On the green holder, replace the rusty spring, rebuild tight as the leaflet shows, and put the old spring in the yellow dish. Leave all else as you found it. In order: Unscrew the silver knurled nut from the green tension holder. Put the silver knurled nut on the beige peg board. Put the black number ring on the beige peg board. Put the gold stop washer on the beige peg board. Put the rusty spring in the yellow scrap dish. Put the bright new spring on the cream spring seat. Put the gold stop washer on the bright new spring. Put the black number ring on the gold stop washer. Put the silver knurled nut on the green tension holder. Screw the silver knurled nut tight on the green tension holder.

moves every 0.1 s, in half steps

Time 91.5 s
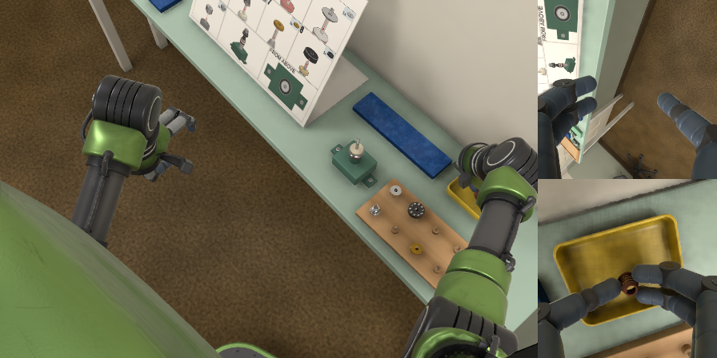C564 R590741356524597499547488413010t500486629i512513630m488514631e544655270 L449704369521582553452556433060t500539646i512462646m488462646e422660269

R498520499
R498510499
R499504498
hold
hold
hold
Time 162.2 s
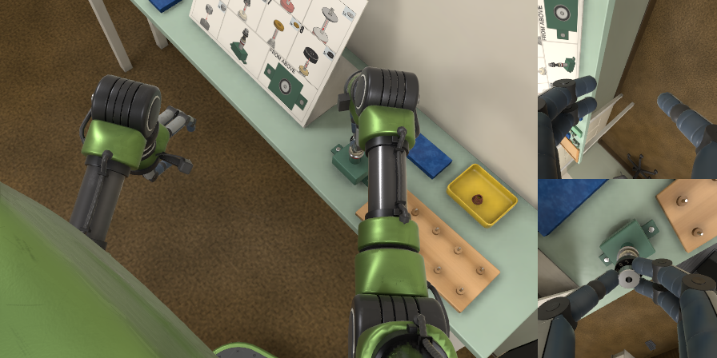C564 R532716377499600499515500401012t500484645i512513646m488514646e528656274 L449704369521582553452556433060t500539646i512462646m488462646e422660269

R501498498499422498500t500497500i500503500m500503500
R501498498500386500500t500496500i500504500m500504500
R499498498501368502500t500495500i500506500m500506500
R497498497501362502500t500495500i500506500
R495496497501360502500t500497501m500504501
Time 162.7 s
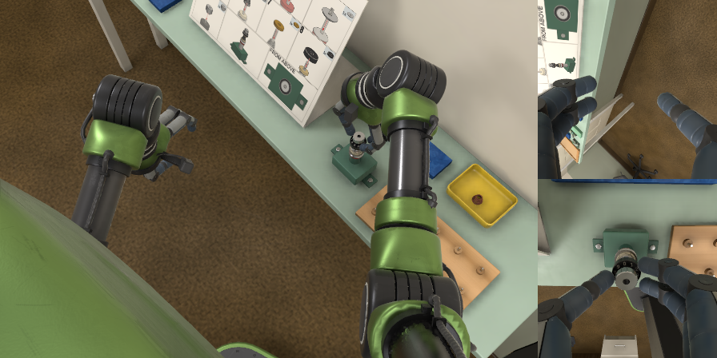C564 R532716377501600499579498438025t500477645i512520646m488520646e532652281 L449704369521582553452556433060t500539646i512462646m488462646e422660269

R497496497501360504500t500500501
R499496496499360502500t500503501i500497501m500497501
R499496496499366502500t500505500i500493500m500496500
R499496496497378503500t500506500i500496500m500495500
R496496495497416503500t500506500i500495500m500495500
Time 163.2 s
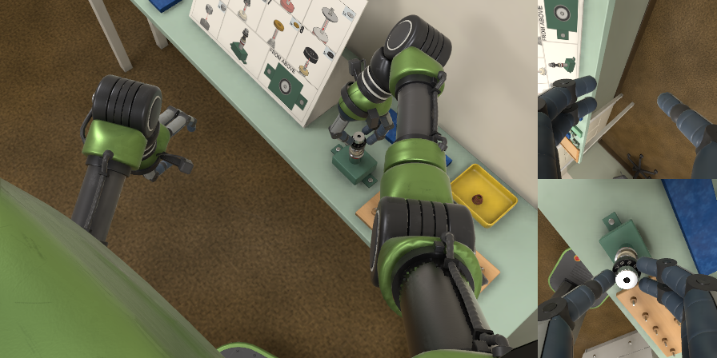C564 R532716377501600501595499533019t500481646i512517646m488518647e535640299 L449704369521582553452556433060t500539646i512462646m488462646e422660269

Rt500501500i500496500m500495500
Rt500503498i500499499m500499499
Rt500508496i500496498m500496498
Rt500512495i500493497m500493497
hold
